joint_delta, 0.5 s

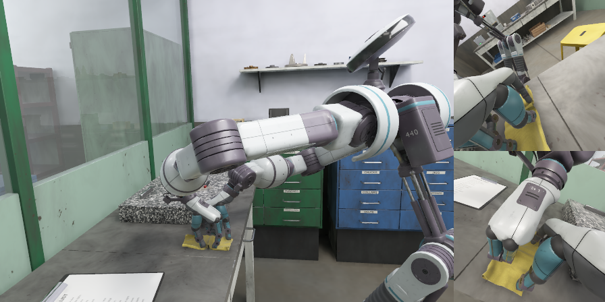R joints 83 -15 -90 88 35 -68 64, 430 510 861, -17 14 -98, 71 70 -3, 67, tips 21 -2 154, 21 117 155, 9 54 92. L joints 44 90 -45 104 114 -89 -127, 384 555 860, -3 2 -100, 72 69 -1, 11, tips 21 -36 152, 24 -80 154, 9 -54 85. Torso joints 473. Camera -533 1104 1401, 80 -56 -19, -58 -81 -4

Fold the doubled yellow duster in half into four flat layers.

R538480536405709545270503t500498500i500503500m500500501 L499496499495499498498522t501516501i498486501m500501506
